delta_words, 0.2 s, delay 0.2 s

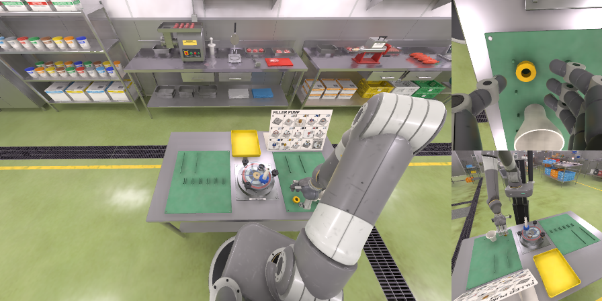R 426 848 310, 0 100 4, 7 -4 100, 60, tips 0 -43 176, 30 41 178, 0 41 178, -30 41 178. Base. Camera 911, 0 80 60, 100 0 0

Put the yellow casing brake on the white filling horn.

R down 4 tipaway 0 close 8t500505500i500497500m500497500r500498500 B500500500
